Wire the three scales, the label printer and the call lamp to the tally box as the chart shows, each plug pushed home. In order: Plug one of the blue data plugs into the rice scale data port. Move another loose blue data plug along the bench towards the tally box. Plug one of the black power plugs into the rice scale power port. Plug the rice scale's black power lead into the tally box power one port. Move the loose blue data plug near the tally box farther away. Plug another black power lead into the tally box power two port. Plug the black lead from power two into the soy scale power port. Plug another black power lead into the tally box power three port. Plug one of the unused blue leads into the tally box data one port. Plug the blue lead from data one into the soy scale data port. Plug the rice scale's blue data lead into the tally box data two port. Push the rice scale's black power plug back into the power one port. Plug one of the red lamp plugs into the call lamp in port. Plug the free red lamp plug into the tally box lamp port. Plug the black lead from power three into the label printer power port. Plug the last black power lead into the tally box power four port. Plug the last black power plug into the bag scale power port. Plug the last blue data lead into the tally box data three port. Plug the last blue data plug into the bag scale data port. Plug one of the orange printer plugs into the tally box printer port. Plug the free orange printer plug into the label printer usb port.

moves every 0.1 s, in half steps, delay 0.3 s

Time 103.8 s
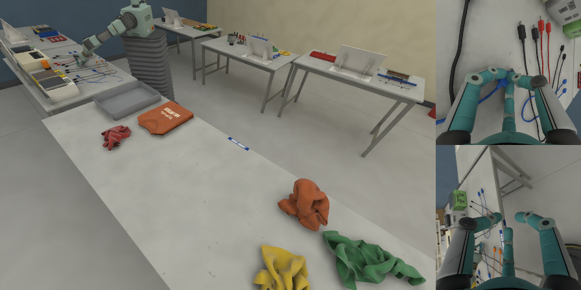C545 R207657854426567506567574494027t500479646i519511647m482511647e291591902 L147709736426567502433426504008t500505644i514495645m485494645e232641684

Lt500513502i505495501m495495501
Li504496502m494493502
L504496499t500506502i503496502m494493502
L504494499i502496502m495492502
L505486496i502496502m495492502
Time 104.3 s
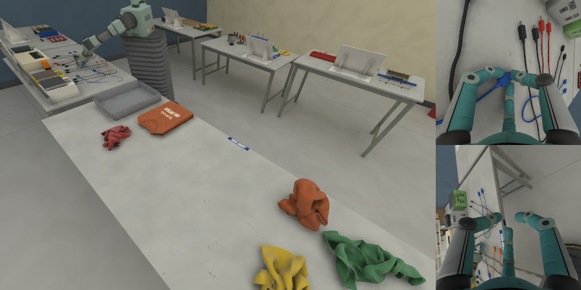C545 R207657854426567506567574494027t500479646i519511647m482511647e291591902 L147709736426567502433426504020t500515645i518492645m482493645e232641684

L508472490
L513454480500492500500m497494502
L518438466499478498500i498501500m499498501e494470477
L523432454501466498500i498502499m504504499
L527436441501458498500m506506499
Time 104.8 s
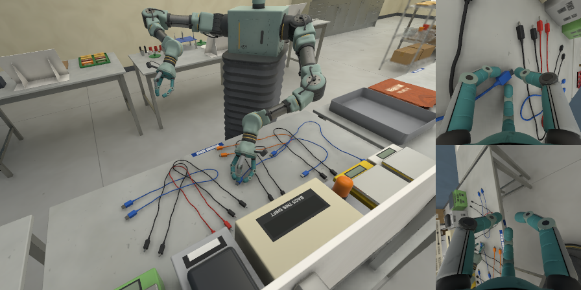C539 R428611490470567432528574561027t500479646i519511647m482511647e411546586 L520662395473567431474426438032t500521646i521487647m477486647e598595457

L574446502503454501500
L582460499504452499500i499501500
L586474494504452499500
L588484490504452499500
L586496487502452499500
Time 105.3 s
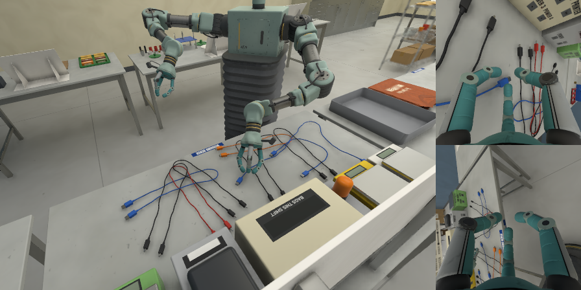C539 R428611490470567432528574561027t500479646i519511647m482511647e411546586 L530650396487568428488427433028t500521647i519489646m480488647e603590455

L580512481502454499500
L567524481502458499500
L548530481503466501500
L531526486503474501500
L517516493
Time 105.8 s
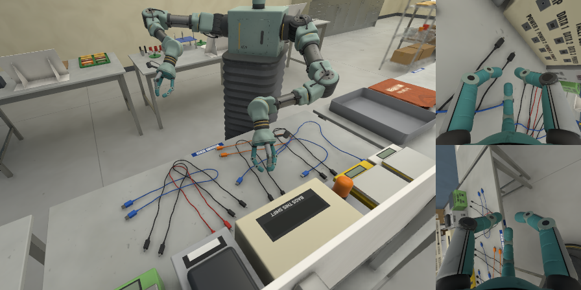C539 R428611490470567432528574561027t500479646i519511647m482511647e411546586 L547648393511570429510429431027t500521647i518489647m481489647e607591455

hold
hold
hold
L503498501
hold
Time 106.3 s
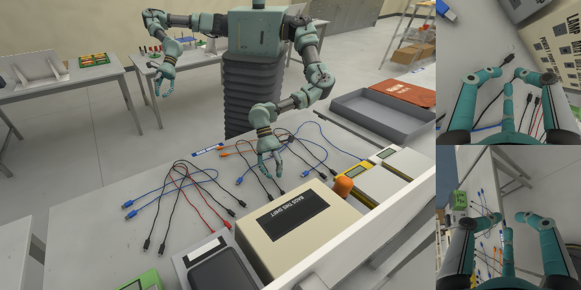C539 R428612490470567432528574561027t500479646i519511647m482511647e411546586 L553653390523571433522430432027t500521647i518489647m481489647e604593456

L507502495
L510508483
L520518469500502500500
L525526456
L528532449498504501500
L526536450
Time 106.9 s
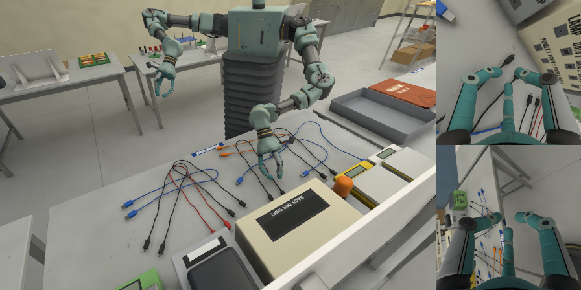C539 R428611490470567432528574561027t500479646i519511647m482511647e411546586 L554654389523571433522430433027t500521647i518489647m481489647e604593456

L523538460
L517534471
L513526484
L507514493
hold
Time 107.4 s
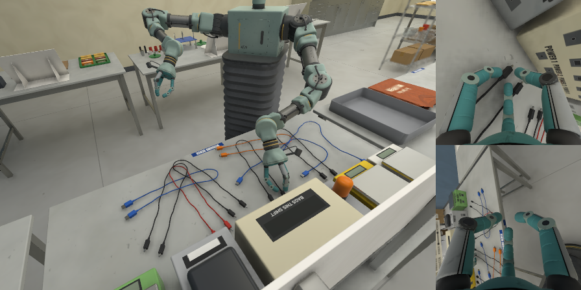C539 R428611490470567432528574561027t500479646i519511647m482511647e411546586 L559661379522571433521429433027t500521647i518489647m481489647e602594456

hold
Li501497501
Lm499497501
Lt500495500i496500501m503500501
hold
Lt500495500i496501501m504501501
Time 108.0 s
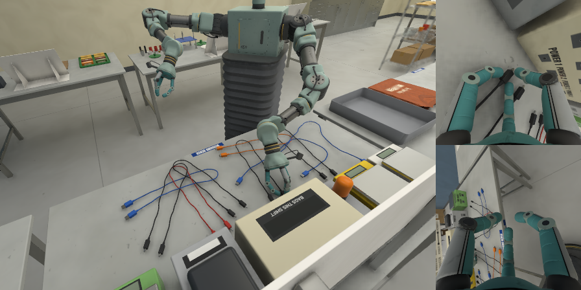C539 R428611490470567432528574561027t500479646i519511647m482511647e411546586 L559663378521570432521429433024t500521647i518491646m482491646e600595457

Lt500495500i496501500m504501500
Lt500495500i495501500m504501500
Lt500495500i498500500m501498500
Lt500495500i500498500m500498500
Lt500495500
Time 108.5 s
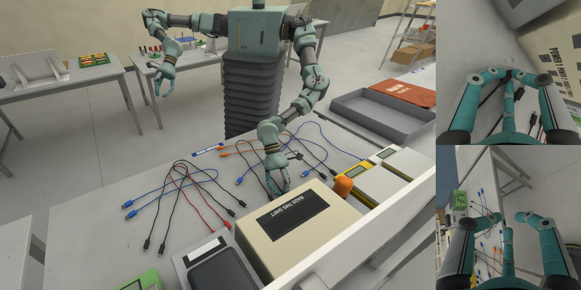C539 R428611490470567432528574561027t500479646i519511647m482511647e411546586 L559663377521570432521429433013t500514647i513494646m486494646e600595457

Lt500499500i498499500m502499500
Lt500495496i490504495m509503496
Lt500489493i482509490m517508491
Lt500484490i477512485m522511486
L502494503t500486492i479510486
L503484505
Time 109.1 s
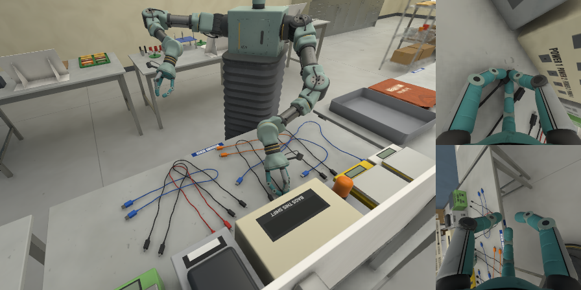C539 R428611490470567432528574561027t500479646i519511647m482511647e411546586 L559663377521570432521429433008t500509646i512495646m487494646e600596457

L502470506m522508487
L503452508t500489493i479509486
L502444511m522509486
L502444513e516470489
L501454512e508476490
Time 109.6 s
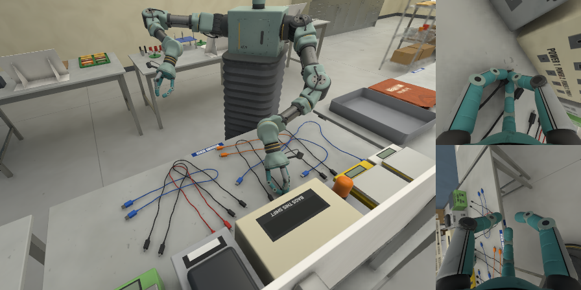C539 R428611490470567432528574561027t500479646i519511647m482511647e411546586 L559661378521571433521429433004t500506644i511496646m488495646e601595456

hold
L501484504t500491495i478509486m523508486
hold
hold
hold
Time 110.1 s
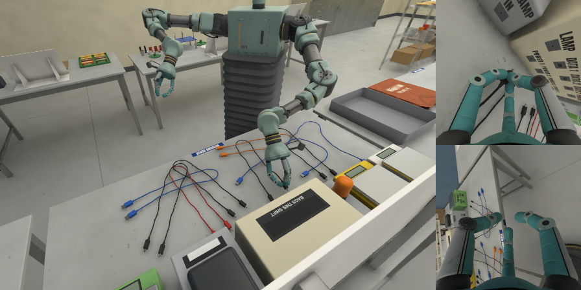C539 R428611490470567432528574561027t500479646i519511647m482511647e411546586 L559653380521571432521429433004t500505644i511496646m488495646e605590455

Li477508485
hold
L504498502
hold
Li477508485m524508485
L504498502
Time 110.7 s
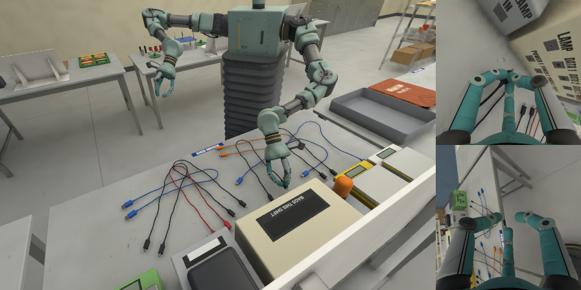C539 R428611490470567432528574561027t500479646i519511647m482511647e411546586 L559652380521571433521429433004t500505644i511496646m488495646e605590454

hold
Lt500492496i476507485m524507485
hold
L504496502
L516488509
L530480518499498498500
L552476530497496499500
L572478540497494499500
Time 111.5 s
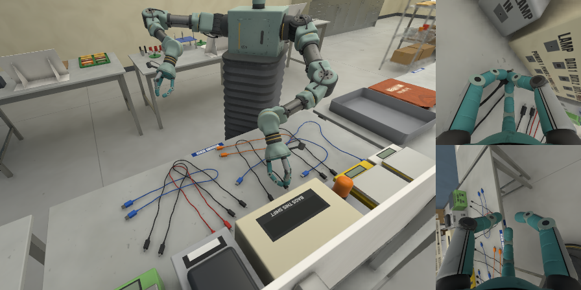C539 R428611490470567432528574561027t500479646i519511647m482511647e411546586 L560653380521571433521429433004t500505644i510495646m488495646e605590455

L596482555497492499500
L613486565496492498500t500493496i476506485m524506485
L624492575496492498500
L628496577496492498500
L628496577496490498500t500494497m525506485
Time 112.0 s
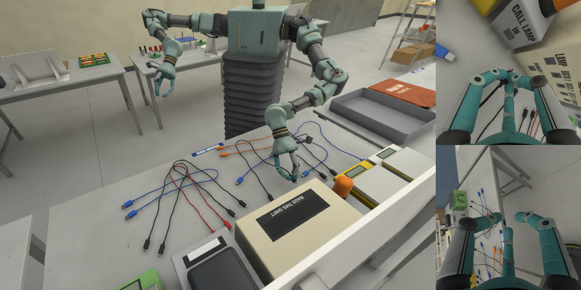C539 R428611490470567432528574561027t500479646i519511647m482511647e411546586 L570649385523570432523428434004t500505644i510495646m488495646e617589456

L628496577496490498500
L628494577496490498500
L627492578496490498500t500495497
L626490581496490498500
L626490581496490498500m525506484
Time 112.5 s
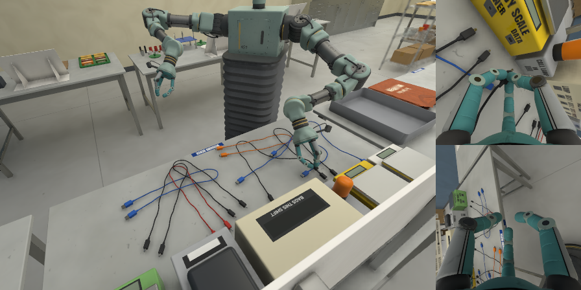C539 R428611490470567432528574561027t500479646i519511647m482511647e411546586 L594648399528567432525426438004t500505644i510495646m488495646e641587463

L624494577496490498500t500495498
L623498573496490498500
L627504571498490497500t500496498i475506485
L629510567498492497500
L632516557498492497500m526506484
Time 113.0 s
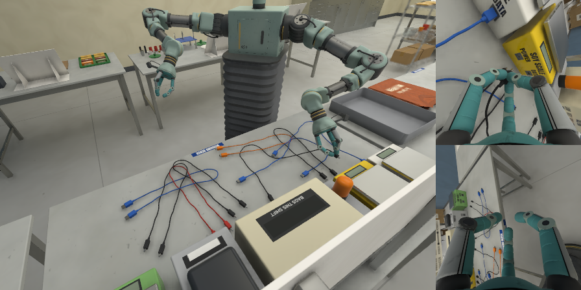C539 R428611490470567432528574561027t500479646i519511647m482511647e411546586 L620647414533565432528424442004t500505644i510495646m488495646e662581476

L629520547i475506484
L617524521499494498500
L600524497t500497498
L573522476500498500500
L551516468
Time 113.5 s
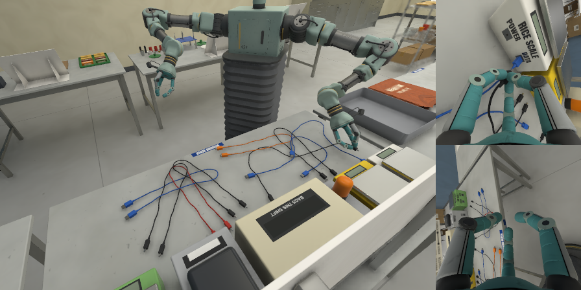C539 R428611490470567432528574561027t500479646i519511647m482511647e411546586 L645650426539563433530422445004t500505644i510495646m488495646e676572489

L529508475t500497499
hold
Lt500498499
hold
Lm526505483
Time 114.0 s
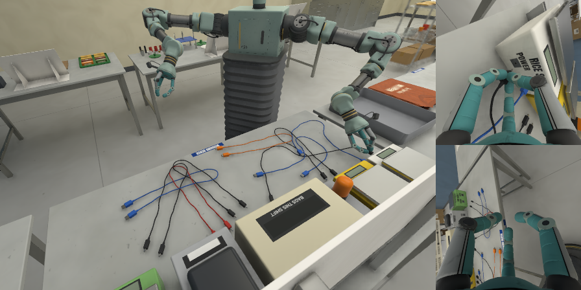C539 R428611490470567432528574561027t500479646i519511647m482511647e411546586 L660654423540563433531422445004t500505644i510495646m488495646e679569493

Li474506484
hold
hold
L498498501
L497498502
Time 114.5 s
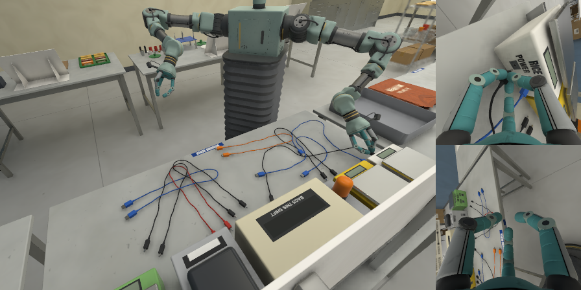C539 R428611490470567432527574561027t500479646i519511647m482511647e411546586 L660654422540563433531422445004t500505644i511495646m488495645e679569493

Li474505483
hold
hold
L504500499493502497500
L509502499489504495500t500495498i468509476m532509477
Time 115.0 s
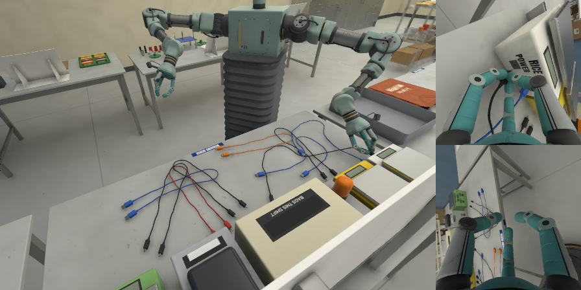C539 R428611490470567432527574561027t500479646i519511647m482511647e411546586 L660654422540563433531422445004t500505644i511495646m488495645e679569493

L509502496489504495500i467510475m533510476
L508498494i468509477m532509478
L507496493t500495497
L505496494
L507496493m532508478
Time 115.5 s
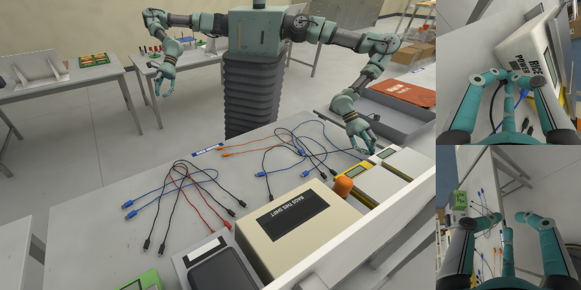C539 R428611490470567432527574561027t500479646i519511647m482511647e411546586 L661655422540560430529420448003t500504644i510495645m488495645e678570493

L507496493t500496498
L506498491i468508477
L506498491
L506498491
L508498490
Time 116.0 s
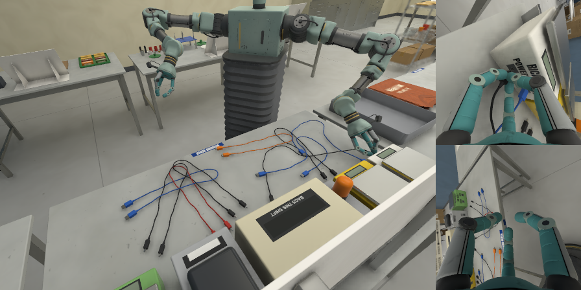C539 R428611490470567432527574561027t500479646i519511647m482511647e411546586 L662655420540559429528419449003t500504644i510495645m488495645e678570493

L509498489t500497499
L509500489
L510500486
L511498485
hold
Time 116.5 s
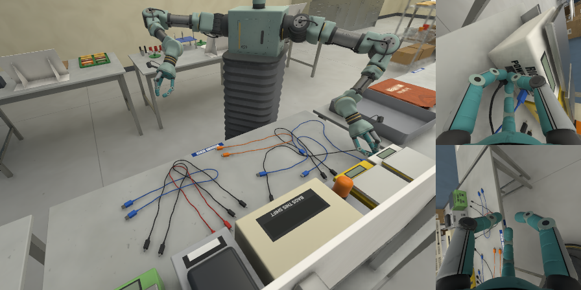C539 R428611490470567432528574561027t500479646i519511647m482511647e411546586 L663655419540559429528419449003t500504644i510495645m488495645e678571492

Lm532508477
L506500498
L502500503
L501500504
L500500507i468508476
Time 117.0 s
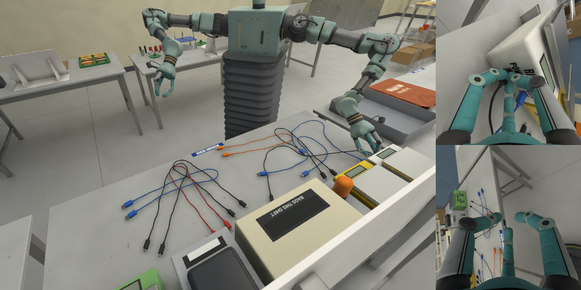C539 R428611490470567432528574561027t500479646i519511647m482511647e411546586 L663655417539559429528419448003t500504644i510495645m488495645e678571492

hold
hold
L499498506
hold
hold
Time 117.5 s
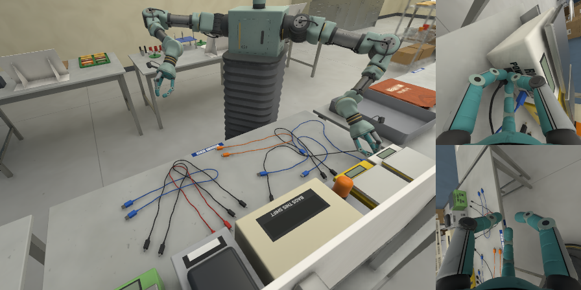C539 R428611490470567432527574561027t500479646i519511647m482511647e411546586 L663655418540558429528419449003t500504644i510495645m488495645e678571492

L499498506t500498498i476510483m525509483
L498498508t500499500i491502496m510502496
L497498509t500501500i500499500m500499500
L495494513t500501500i501498500m498498500
L482486520t500503500i502497500m498497500
L468476524t500504500i503497500m498497500
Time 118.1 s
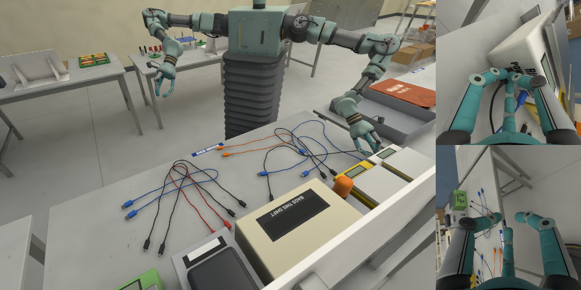C539 R429611490470567432527574561027t500479646i519511647m482511647e411546586 L663655418540558429528419449005t500506645i511496646m487496645e678571492

L445466523500504500500t500512501i508494500m493494500
L425462518501510502500t500512501m494495500
L402468507503520501500i504497501m498497501e485506479
L385474495504528502500t500505501m501500501
L375486482506534501500
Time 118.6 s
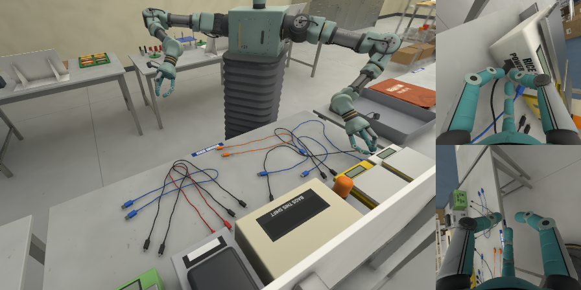C539 R429611490470567432527574561027t500479646i519511647m482511647e411546586 L658652422539559429528419449019t500514645i516491646m482491646e679570493

L373496474507538503500i499500500
L373504474507540503500m501500500
L370508478507540503500
L367510487507540503500
L365508494506540501500
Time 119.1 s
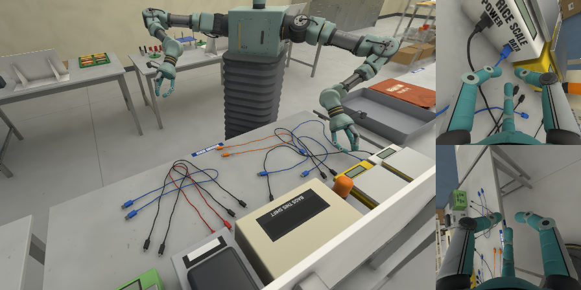C539 R428611490470567432528574561027t500479646i519511647m482511647e411546586 L635649419524562425518421441027t500521647i519489647m481490647e675572488

L362506501506542501500
L363506502506542501500
L364506507506540501500
L368504509507540500500e441522453
L376502510506536498500e442518455
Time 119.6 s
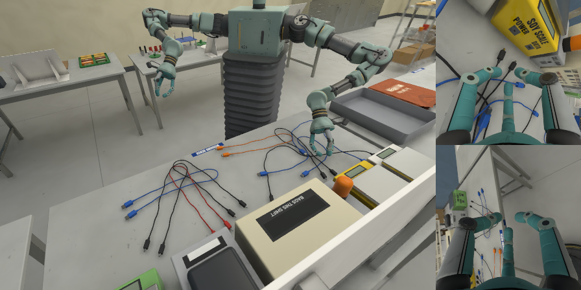C539 R428611490470567432528574561027t500479646i519511647m482511647e411546586 L607651417502565424501424435027t500521647i519489647m482489647e667579480

L389500508504534499500e446514460
L408500508504528499500e453512467
L430498507503522501500e463508475
L456498506
hold
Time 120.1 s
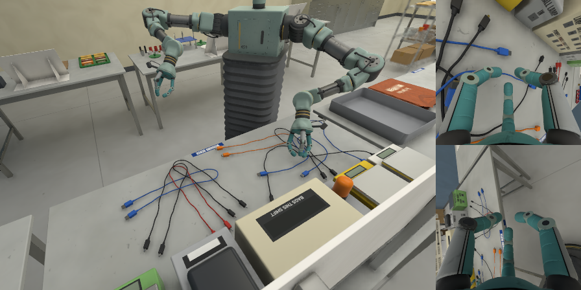C539 R428611490470567432528574561027t500479646i519511647m482511647e411546586 L582652418484568429484427434027t500521647i519489647m482489647e656583472

hold
L498496501500502500500
hold
hold
L501498502
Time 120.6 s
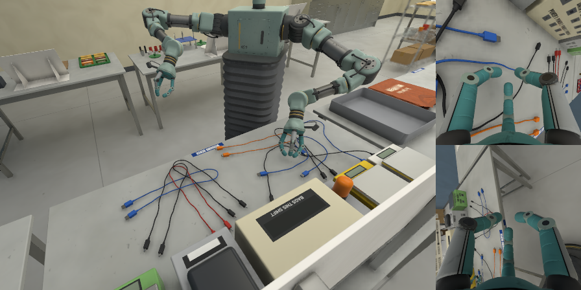C539 R428611490470567432528574561027t500479646i519511647m482511647e411546586 L574652419478569431479428434027t500521647i519489647m482489647e652585469

B503498502
B511491509
B522481520
B532471529
B540465536
B546461540
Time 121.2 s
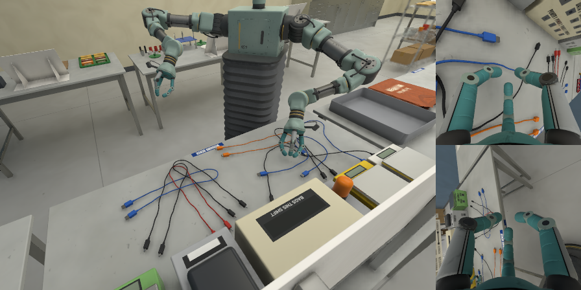C539 R428611489470567432527574561027t500479646i519511647m482511647e409546583 L575652419478569431479427435027t500521647i519489647m482489647e651584469

B547460541
B544462539
B538467534
B529475526
B518484516
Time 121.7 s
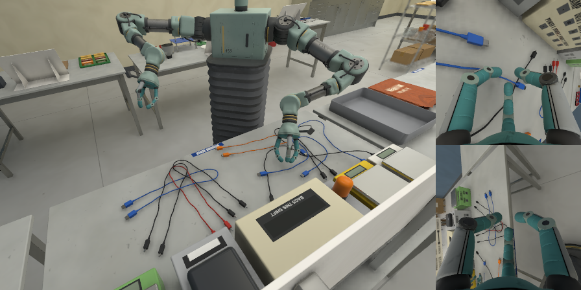C539 R414612459480567429519574565027t500479646i519511647m482511647e385546552 L568652409488569429487428432027t500521647i519489647m482489647e639584469

B508492508
B507491508
B513482516
B522469527
B530459535
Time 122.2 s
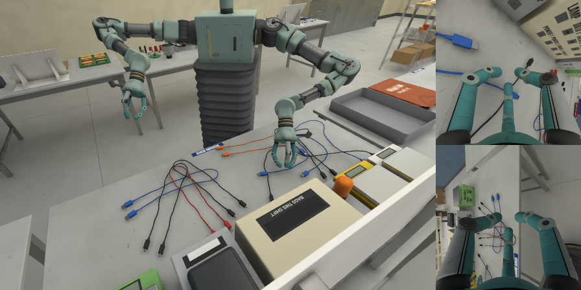C539 R408612441486568428514574566027t500479646i519511647m482511647e371546531 L566653403494569428493428431027t500521647i519489647m482489647e632584469

B536453540
B538450542
B536452542
B532457538
B526466530
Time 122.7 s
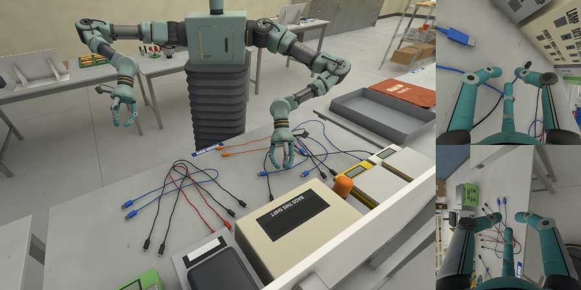C539 R401611422493567426507574567027t500479646i519511647m482511647e355546508 L562652400501569428500428431027t500521647i519489647m482489647e620585471

B517476521
B508489510
hold
hold
hold
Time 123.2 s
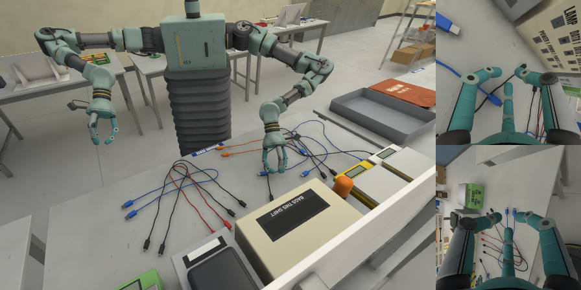C539 R394612397502567426499574567027t500479646i519511647m482511647e339546477 L557652395510569428508428431027t500521647i519489647m482489647e607584474

hold
hold
hold
hold
hold
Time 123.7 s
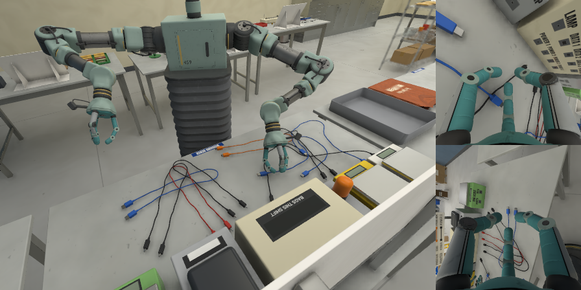C539 R395611398502567426498574567027t500479646i519511647m482511647e338546476 L558652396510569428509427432027t500521647i519489647m482489647e606584474

hold
hold
hold
hold
hold
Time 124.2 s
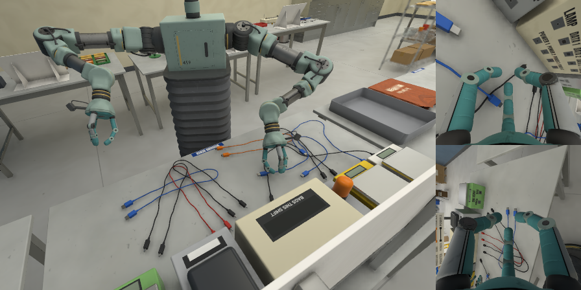C539 R395611397502567426498574567027t500479646i519511647m482511647e338546476 L557652395510569428509428432027t500521647i519489647m482489647e606584474

L487494492500504500500
L475490481503510501500
L460490467503516501500
L456494460503518501500
L457500462503518501500
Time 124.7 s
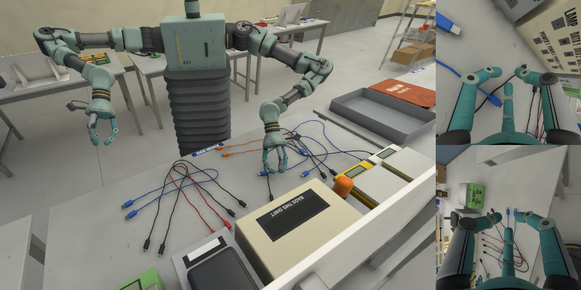C539 R395611397502567426498574567027t500479646i519511647m482511647e338546476 L557652395510569428508428432027t500521647i519489647m482489647e606584474

L467504469503514501500
L480504482
hold
L497500499500502500500
hold
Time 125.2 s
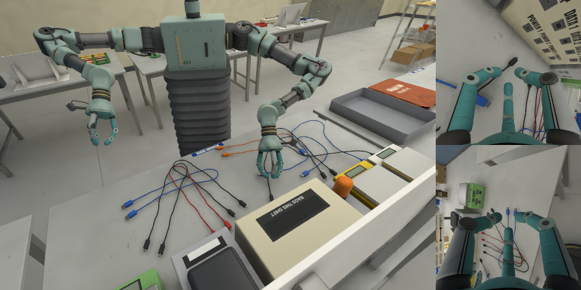C539 R395611397502567426499574567027t500479646i519511647m482511647e338546476 L549652388502571429501429429027t500521647i519489647m482489647e602584467

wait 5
L502498503
hold
hold
hold
L501504487500502500500
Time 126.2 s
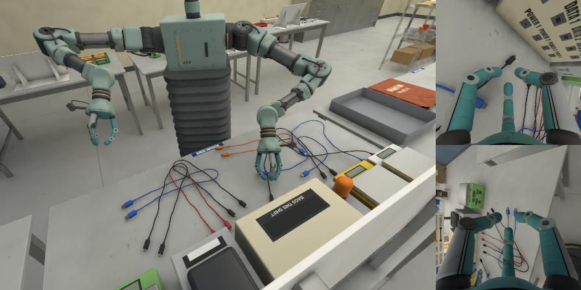C539 R395611397502567426498574567027t500479646i519511647m482511647e338546476 L548653387500571429500429429027t500521647i519489647m482489647e601584466

L500512471
L498522455
L497530446500504500500
L499536445
L500540451
L502538464
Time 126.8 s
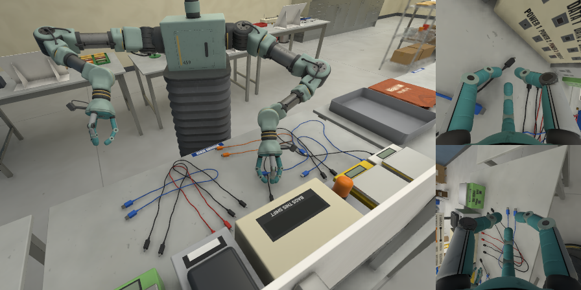C539 R395611397502567426498574567027t500479646i519511647m482511647e338546476 L548655383500571430499430429027t500521647i519489647m482489647e600585465

L501532477
L502520489
hold
hold
Lm499497501
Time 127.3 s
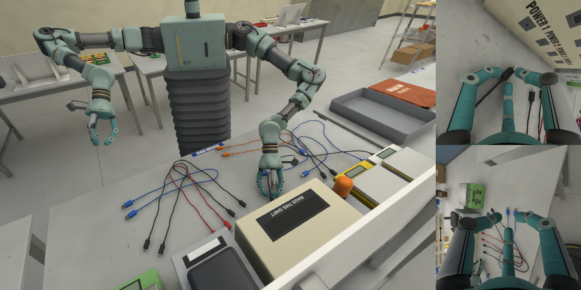C539 R395611397502567426498574567027t500479646i519511647m482511647e338546476 L548662374499571430498430429027t500521647i519489647m482489647e594589460

Li501497501m498497501
Lt500496500i497499501m502499501
Lt500495500i497500501m503500501
Lt500495500i496500501
Lt500495500i496500501m504500501
Lt500495500i496500501m504500501
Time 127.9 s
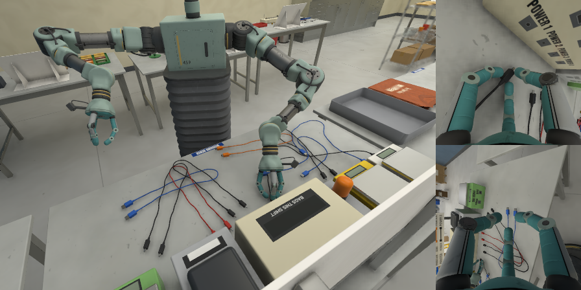C539 R395611397502567426499574567027t500479646i519511647m482511647e338546476 L547663373499571429498429429023t500521647i517492646m483492646e593589459

Lt500495500i495501501m504500501
Lt500495500i500498500m499498500
Lt500495500
Lt500497500
Lt500495497i489504496m511504496
